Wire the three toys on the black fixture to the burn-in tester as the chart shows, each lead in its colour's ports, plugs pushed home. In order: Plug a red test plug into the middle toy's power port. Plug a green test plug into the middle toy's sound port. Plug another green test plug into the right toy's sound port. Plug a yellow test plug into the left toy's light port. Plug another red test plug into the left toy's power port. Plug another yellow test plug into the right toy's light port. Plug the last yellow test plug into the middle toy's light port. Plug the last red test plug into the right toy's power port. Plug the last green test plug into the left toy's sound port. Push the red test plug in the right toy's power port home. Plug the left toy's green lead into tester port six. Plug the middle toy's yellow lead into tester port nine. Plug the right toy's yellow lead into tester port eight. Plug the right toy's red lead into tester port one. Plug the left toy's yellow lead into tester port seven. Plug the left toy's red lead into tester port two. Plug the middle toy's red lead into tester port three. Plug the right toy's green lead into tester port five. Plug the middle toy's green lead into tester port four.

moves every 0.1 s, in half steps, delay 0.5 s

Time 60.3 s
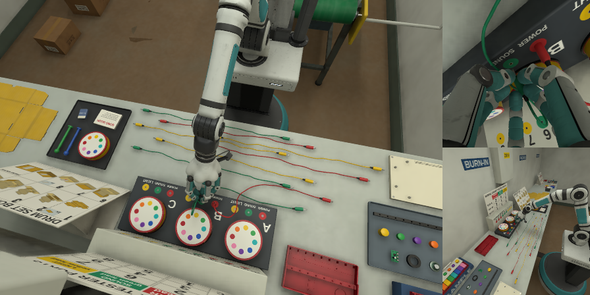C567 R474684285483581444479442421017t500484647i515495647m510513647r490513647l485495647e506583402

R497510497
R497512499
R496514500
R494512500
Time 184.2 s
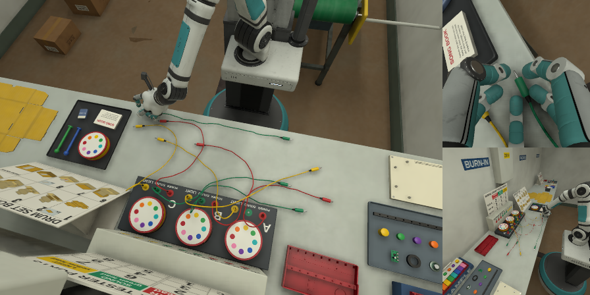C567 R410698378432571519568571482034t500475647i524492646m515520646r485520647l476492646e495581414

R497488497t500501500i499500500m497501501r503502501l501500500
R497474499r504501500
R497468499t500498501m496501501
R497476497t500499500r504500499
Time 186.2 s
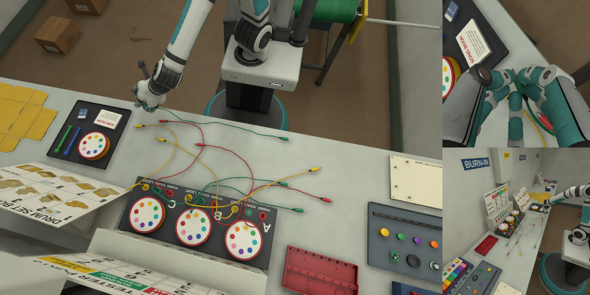C567 R416682374441579516571561464018t500484646i516495647m511513647r489514647l484495647e505577424

R585498439475520482500r510498496
R585496438475520482500
R585498438475522480500
R583498438475522480500m490499497
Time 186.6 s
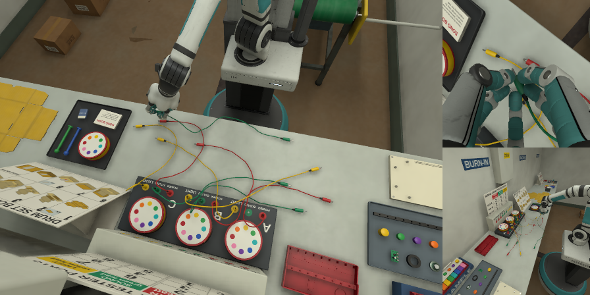C567 R432678363453588509571544445018t500484646i516495647m511513647r489514647l484495647e510576428

R580498435475520480500r510498496
R576498432475520480500r511498496
R575498429475520480500
R573498425475520480500m489499497
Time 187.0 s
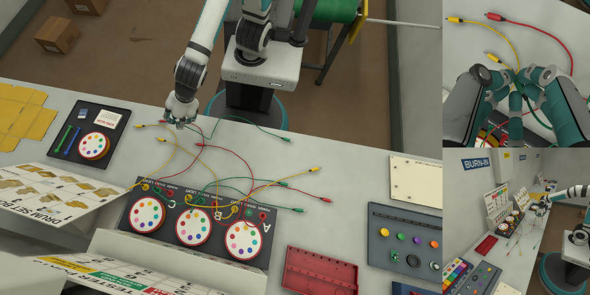C567 R454676349467594497564520426017t500484646i516495647m511513647r489513647l484495647e513576430

R571500424475522480500
R569504420475522482500m489498496
R565506415475520482500r512498496
R562504412475520480500
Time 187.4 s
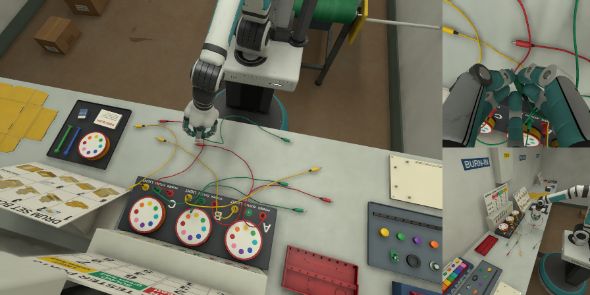C567 R473675335479596483552497415017t500484646i516495647m511513647r489513647l484495647e515576430

R556504410475520480500m489499496
R553508407475520482500m488499496
R550514404475520482500r513498495
R547518408475520482500
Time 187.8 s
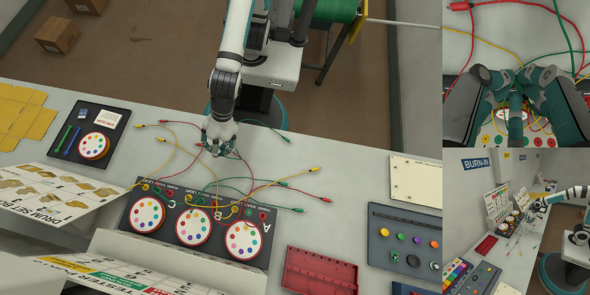C567 R488674320487595470538477411017t500484646i516495647m511513647r489513647l484495647e515576427

R534528419479516485500m488499495
R519536434482514488500
R503536454488510492500
R492532471494504496500m487499495
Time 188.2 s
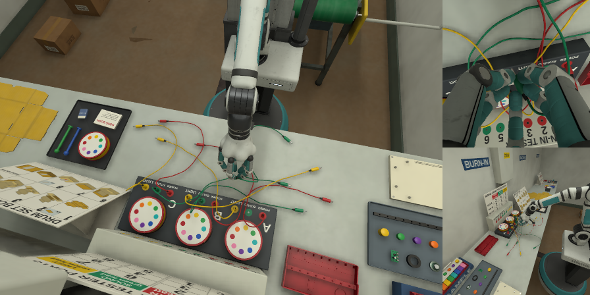C567 R503675298494588453518455413017t500484646i516495647m510513647r489513647l484495647e514578417

R490520485497502497500r514497495
hold
hold
Rr514498494
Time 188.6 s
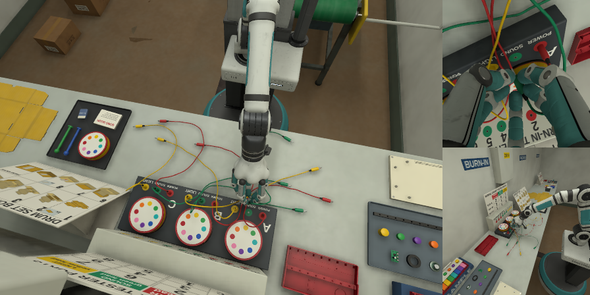C567 R512678282496581442503442418017t500484646i516495647m510513647r489513647l484495647e515581405

hold
R490510497m486499495
R490516497
R492518497
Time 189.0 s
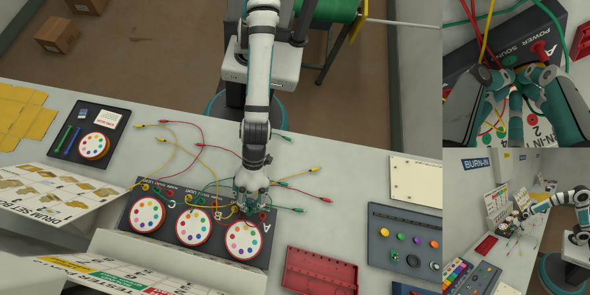C567 R512683276496579438497438421017t500484646i516495647m511513647r490513647l484495647e515583401

R492516497
R490514497r515498494
R491512499m485500495
R493510499
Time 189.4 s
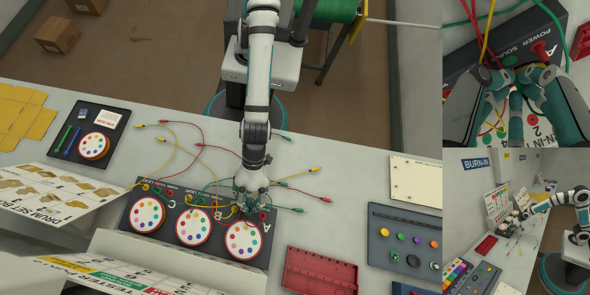C567 R512683276496579438498438421017t500484646i516495647m511513647r490513647l484495647e515583401

R493510499
R491508499m485499495
hold
R491506499
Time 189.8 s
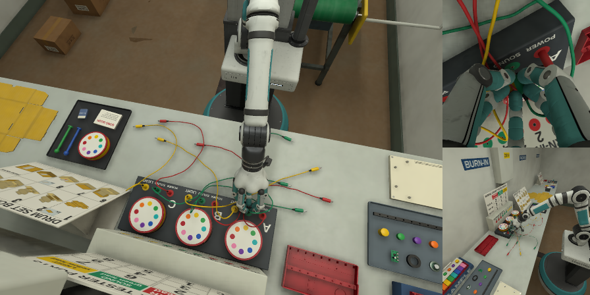C567 R512686276496579438498438421017t500484646i516495647m511513647r490513647l484495647e515584399

Rm484499495
hold
Rr516498493
Rm484498494
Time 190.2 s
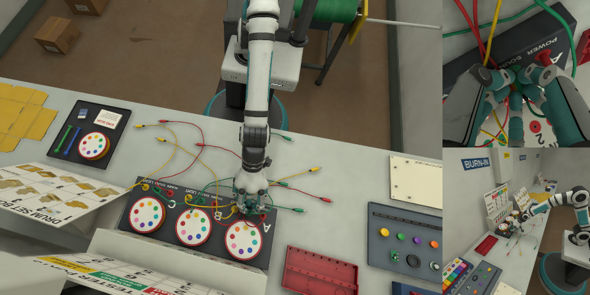C567 R512687276496578438498438422017t500484646i516495647m510513647r490513647l484495647e515584399

R492508501m484497494
R491510504r516497493
R493512503504500500500
R492512501510498498500m484497493
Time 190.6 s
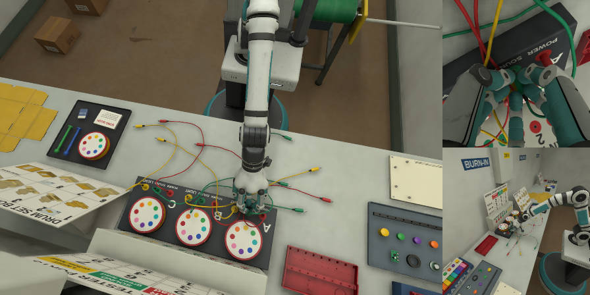C567 R512687276496578438498438422018t500484646i516495647m510514647r490513647l484495647e515584399

R495510498516498498500m484496493r517496493
R495510498521500498500
R495510498523500497500
R493510499521500498500m484496493r517495492
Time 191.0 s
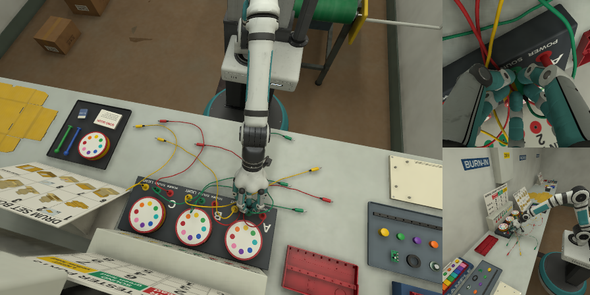C567 R512687277496578438498438422018t500484646i516495647m510514647r490514647l484495647e515584399

R493512499514500498500
Rr518495492
Rm483495492
hold
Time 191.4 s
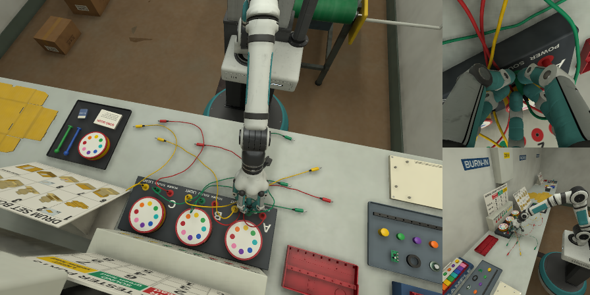C567 R512688277497584446498446416018t500484646i516495647m510514647r489514647l484495647e514585397

R496512500t500498500i502500500m484496492r517496492l498500500
R497508497506500500500t500494500i505499500m487500493r515499492l495499500
R496502495508500499500t500491500i508498500m489504493r512503493l492498500
R496500491513502499500t500492500i507497500m491505493r511505493l492497500
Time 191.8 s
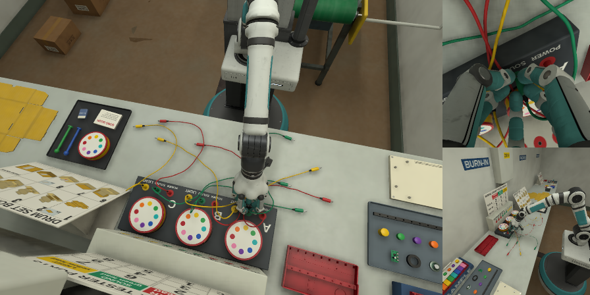C567 R512688277497588453497453412018t500484646i516495647m510514647r490514647l484495647e514586394

R495498487514502498500i505498500m491506494r510506494
R494494481516502498500m491506496r509506496l497499500
R495490478516502498500m492506498r508507498
R496488474513502499500m492508500r507508500
R497490476510502498500m492510502r506509501
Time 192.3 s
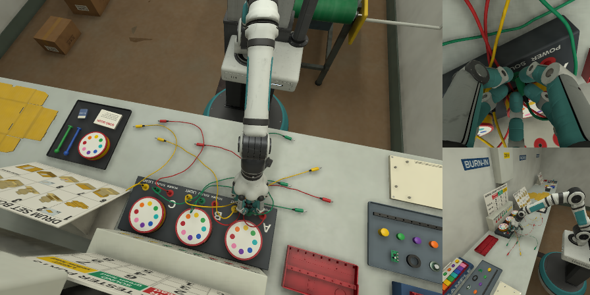C567 R512688277498590456497456410023t500479646i520494646m511515646r489515646l481494647e514587394

R497500486m496508503r496502504
Rm498507503r493499504
Rm500506502r493498503
Rm504503502r495497501
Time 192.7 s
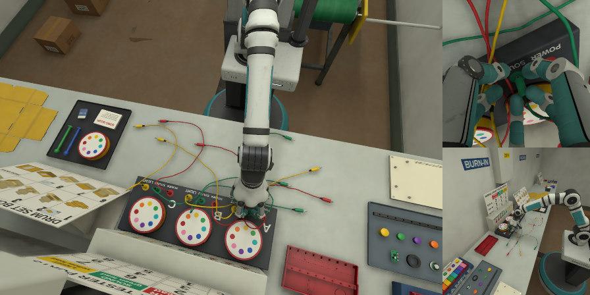C567 R512688275498595468495468406027t500474646i524492646m512515641r490516642l475492647e514590388

Rt500501500i499500500m508497502r498497500l501501500
Rt500505500i496502500m507492502r501495500l504502500
hold
Rt500505500i495502500m501494500r502496500l505502500
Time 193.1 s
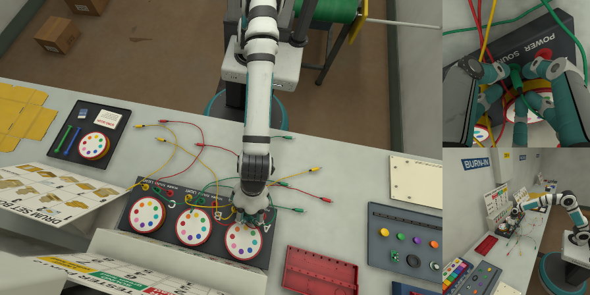C567 R511687272499596472494472404035t500474646i524492646m505524644r491525645l475491647e513593384

Rt500505500i495501500m498494500r503496500l505502500
Rt500505500i495501500r503496500l505502500
Rt500505500i495501500m497496500r503496500l505502500
Rt500505500i495502500m497495500r503496500l505502500
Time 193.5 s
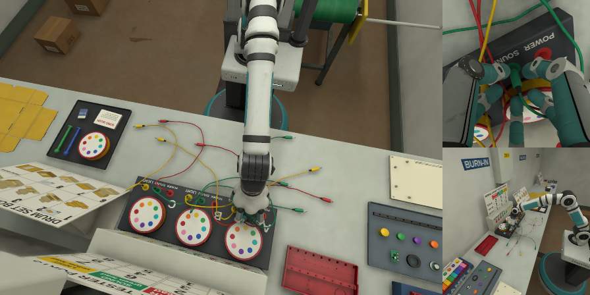C567 R511686272499596472494472404035t500474646i524492646m510524646r485521646l476491647e513593384

R497504499t500505500i495502500m497495500r503496500l505502500
Rt500505500i495502500m497495500r503496500l505502500
Rt500499500i494502500m496495500r503496500l506502500
Ri499500499m499499499r503495499l506502499
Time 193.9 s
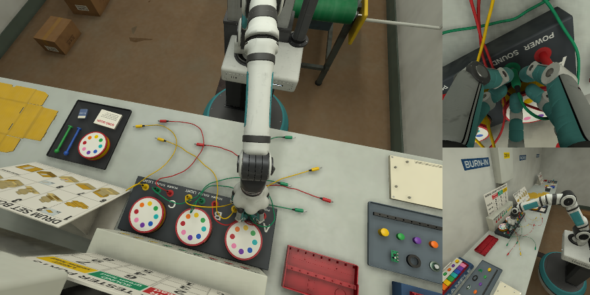C567 R511686272499596472494472404022t500482647i518494647m511516647r489516647l482494647e513593384

Rt500502499i497501498m498497498r501498499l503501498
R497510499t500514494i483506489m490486489r510487490l516506489
R497514499t500522487i471510479m482476479r517478479l527509478
R497518499t500524484i468510474m480473474r519475475l531510474
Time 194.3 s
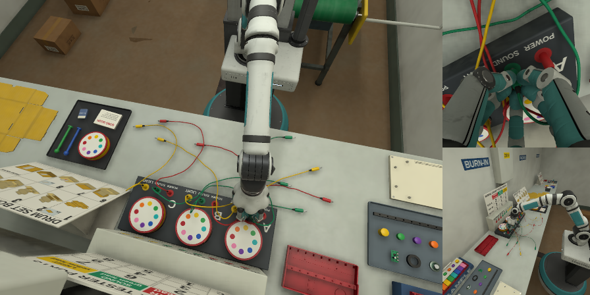C567 R511686272499596472494472404011t500487647i513496647m508511647r492511647l487496647e513593384

R497524499t500525482i466510471m479470470r520472471l533510471
R496528500t500526480i463511467m477468466r522470467l536510467
R496528500t500527479i462511465m477467464r522469465l537511465
R497524499
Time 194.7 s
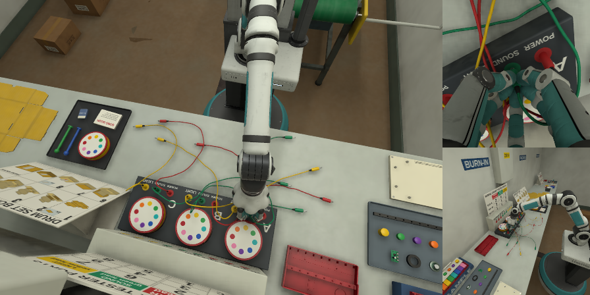C567 R511686272499596472494472404008t500487647i512496647m507510647r493509647l489497647e513593384

hold
hold
R497516497t500524482i465510469m479469468r521471469l534509469
R496510495t500510491i481505484m488483483r511484484l518505484
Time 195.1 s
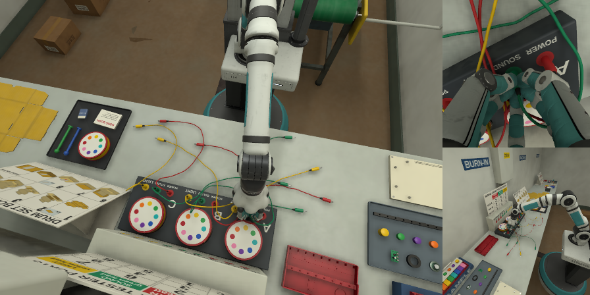C567 R512688273499596471494471404006t500490646i511498646m506510647r494509646l490498646e513593384

R496506495t500492499i504498497m502502496r497503497l495497497
R496504495t500485501i514495500m509511500r491512501l485494501
R497498497t500484502i516494502m510513502r490514502l484494502
R497492497i514495503m510513503l486495503
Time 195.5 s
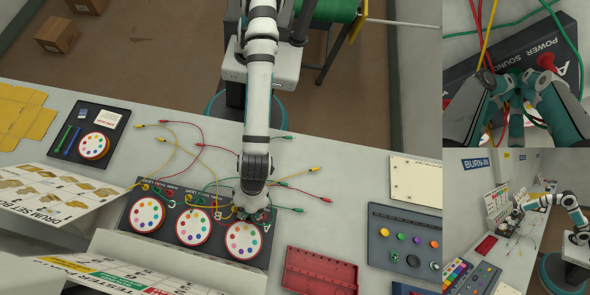C567 R512688273499596471494471405005t500490645i511498646m506510647r494509646l491498646e513593384

R497490499t500496501i505498501m507510502r496505501l490497502
R497488499t500500501r499501501l493499502
R498486505t500501500l495500501
R499488513t500501500r501499500l500501500
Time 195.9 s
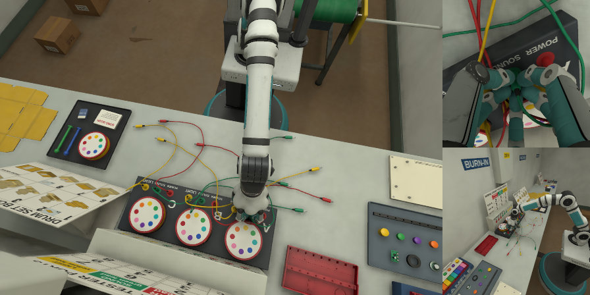C567 R511689272499596472494472404021t500480645i517495644m510514644r489514645l484494644e513593384

R498490520i499500500m499500500l503501500
R497494525m497497500
R499498529m497495500l503501500
R499500530
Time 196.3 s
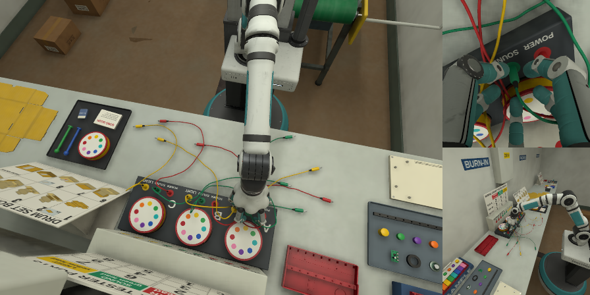C567 R512685273499596472494471404041t500473647i526491646m519525647r484522647l472490647e513592385

R498496533
R496490534
R499476539
R502460547m499500500
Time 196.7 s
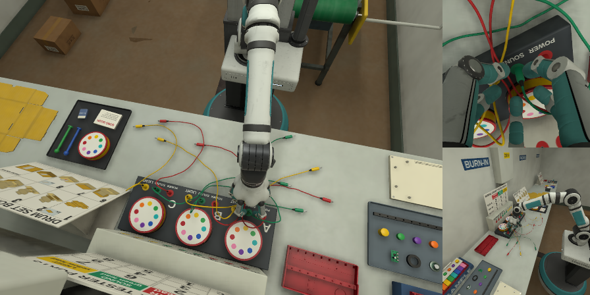C567 R512683278499596471494471404039t500474647i525492646m517525647r485521647l474491647e514589389

R505440550
R507430545
R506442532
R506462519
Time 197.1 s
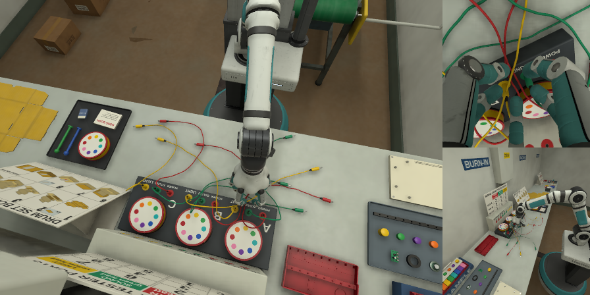C567 R512680286499596471494471404036t500474647i525492646m516521647r485521647l475492647e514585396

R501482508
hold
hold
hold
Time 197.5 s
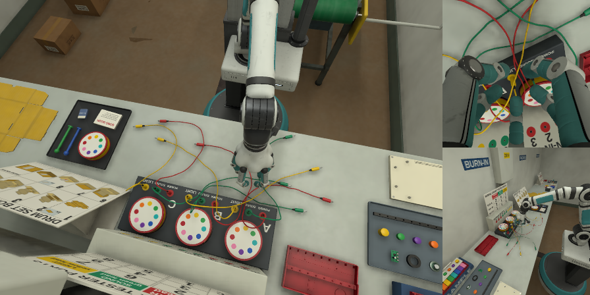C567 R513668295499596471494471404036t500474647i525492646m515521647r485521647l475492647e515580409

R472498496500504500500
R443492497500506500500
R414486500500508500500
R398484503500510500500
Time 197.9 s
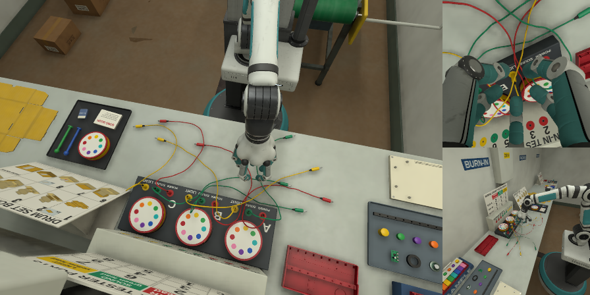C567 R514662298499596471494471404036t500474647i525492646m515521647r485521647l475492647e515579413

R390490506500512500500
R390498506501512502500
R393514509501510502500
R398528513500508500500
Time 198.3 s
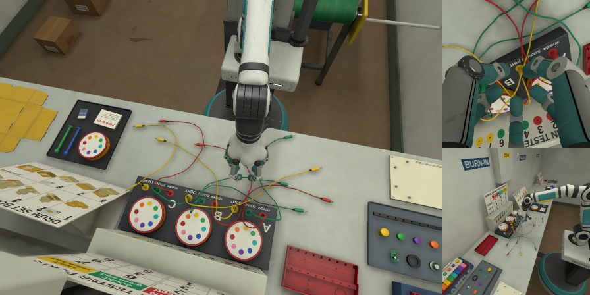C567 R506660298498596471491471405036t500474647i525492646m515521647r485521647l475492647e514579413

R401542516500506500500
R405554515501506502500
R408562513501506502500
R414566511
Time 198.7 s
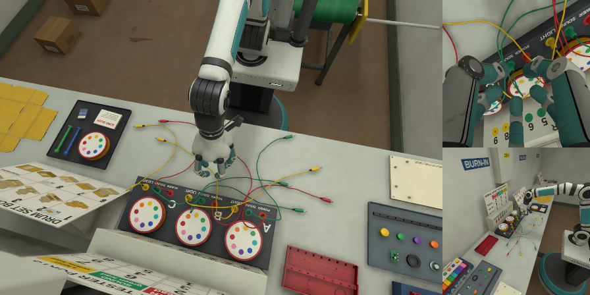C567 R483658300495596471483471406036t500474647i525492646m515521647r485521647l475492647e510579412

R428564499500504500500
R448556482
R469542476
R486528476
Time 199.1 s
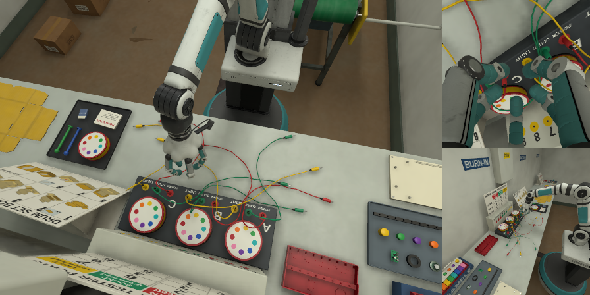C567 R462668303494596472479471407036t500474647i525492646m515521647r485521647l475492647e504581408

R494514485
hold
R497502497
R497504497
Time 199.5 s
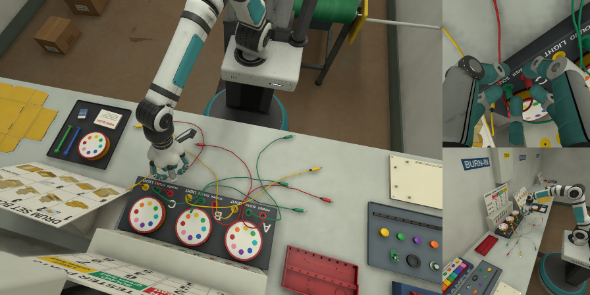C567 R448680302494596472477471407036t500474647i525492646m515521647r485521647l475492647e496586401

hold
hold
R496510484
R495516472
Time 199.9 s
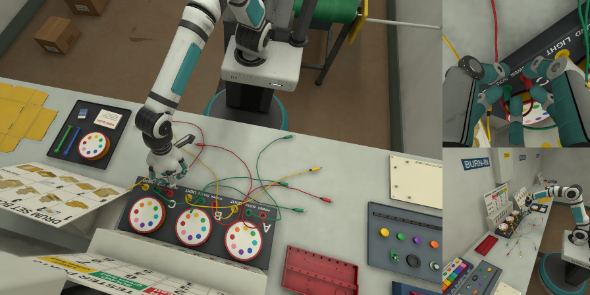C567 R448682300493596472477471407036t500474647i525492646m515521647r485521647l475492647e494588398

R491516467
R490512470
R491508473
R491506473
R492508475
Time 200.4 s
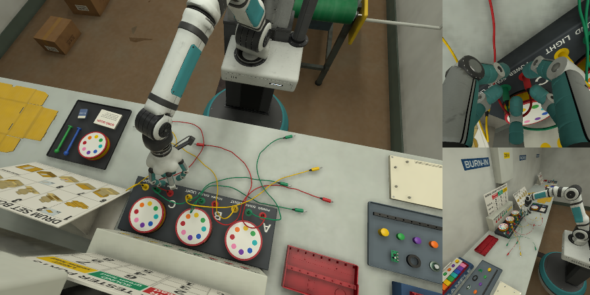C567 R447683299493596472477471407036t500474647i525492646m515521647r485521647l475492647e494588397

R494512481
R495514487r499502501
R495514493
R497514497
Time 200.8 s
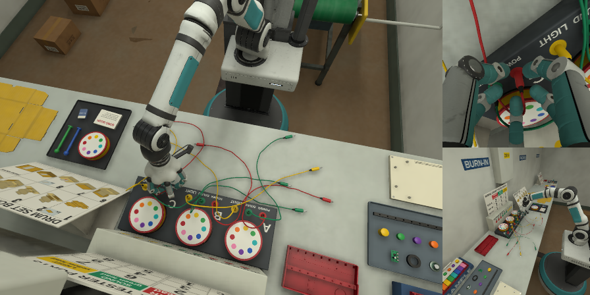C567 R446685293493596472477471407036t500474647i525492646m515521647r485521646l475492647e492592392

R497514499
hold
Rr499502501
R497504497
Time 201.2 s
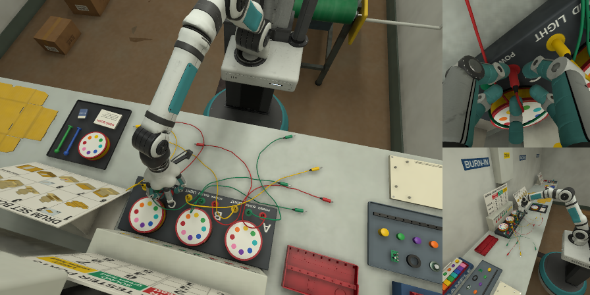C567 R445687289493596472477471407035t500474647i525492646m515521647r485520646l475492647e491594389

hold
Rt500502500i499501500m499498500r501499500l502501500
Rt500505500i496502500m497495500r504495500l505502500
Rt500505500l505502500
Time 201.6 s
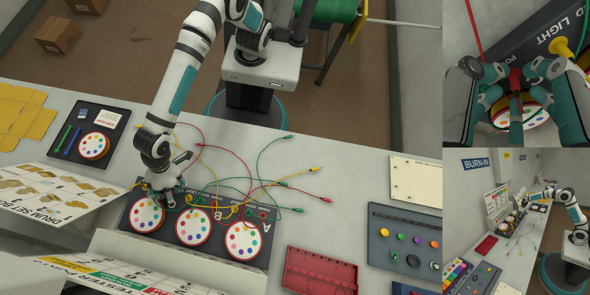C567 R445688289493596472477471407036t500474647i525492646m515521647r485521647l475492647e491594389

Rt500505500i496501500m496495500r504495500l505502500
Rt500505500i495501500m496495499r504495499l506502500
Rt500505500m496495499r504495499l506502500
Rt500505500i495502500m497495500r504495500l506502500
Rt500505500i495502500m497496500r503496500l506502499
Rt500505500i495502500m497496500r503495500l506502500
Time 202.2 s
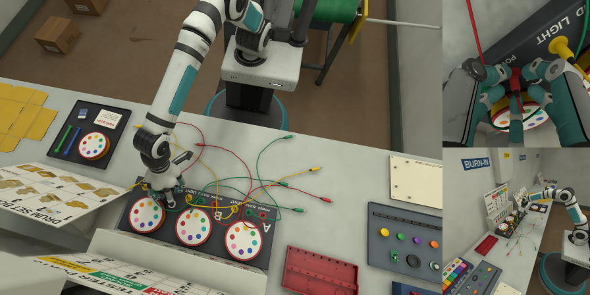C567 R445688289493596472477471407028t500478647i522493646m513518647r487518647l479493647e491594389

Rt500505500i495502500m497495500r504495500l506502500
Rt500501499i495502499m499499499r501499499l501500499
Rt500500499i495502500
Rt500503499i498500499m497496498r503496498l505501498
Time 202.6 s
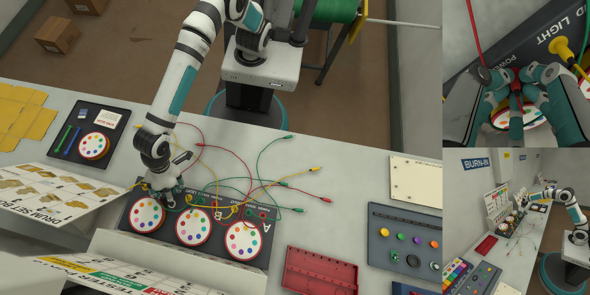C567 R445688289493596472477471407016t500483647i518494647m509513647r491513647l485495647e490594389

R497508497t500514493i484505490m488483489r513482488l520506489
R497512499t500523486i473509479m481474478r519473478l531510478
R497516499t500526482i468510473m478471471r522470470l535512470
R499518498t500527480i466511470m477469467r523468467l537512467
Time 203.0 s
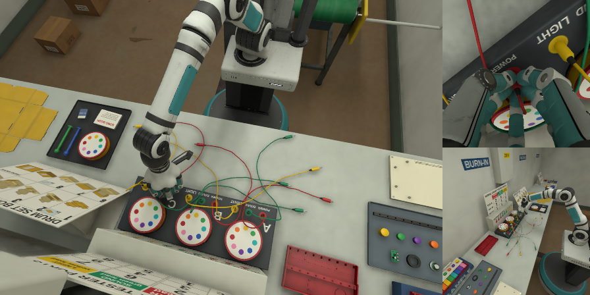C567 R445688289493596472477471407010t500487648i513496647m508511648r492511649l488496648e491594389

R499522498t500529477i464512465m475467462r524466462l539512462
R499524498m475467463
R499524498502500499500t500528478i464511466
Rl539511463
